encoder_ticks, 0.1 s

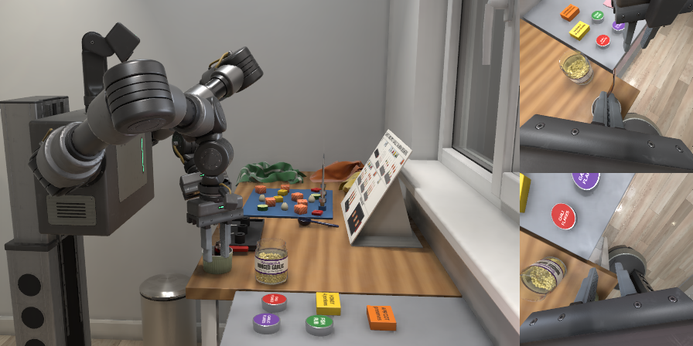R joints 125 41 -115 134 -72 18 45, 400 -268 102, 0 0 -100, -71 -71 0, 32. L joints 121 -8 -98 129 -60 -22 -19, 374 -118 132, 39 -48 -79, -89 -43 -18, 2. Torso joints 656. Base. Camera 613 -1344 511, -11 97 -21, 99 11 0
3471,2518,744,3578,1233,2254,2566,32,3427,1961,934,3514,1369,1800,1828,2,656,0,0,2048

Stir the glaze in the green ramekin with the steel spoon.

3471,2517,744,3579,1233,2255,2567,32,3466,1983,975,3508,1364,1860,1826,0,656,0,0,2048
